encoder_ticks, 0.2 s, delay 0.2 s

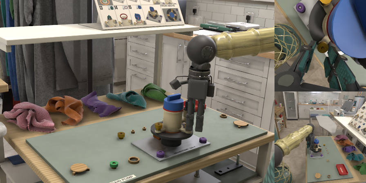R joints 146 57 51 127 -61 -83 28, 539 -249 106, 0 0 -100, 51 -86 0, 32. Torso joints 406. Camera -42 660 533, 64 -71 -30, -73 -68 3
3712,2694,2632,3496,1352,1104,2367,32,406

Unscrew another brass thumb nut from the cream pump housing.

3770,2642,2560,3498,1384,1160,2909,32,405
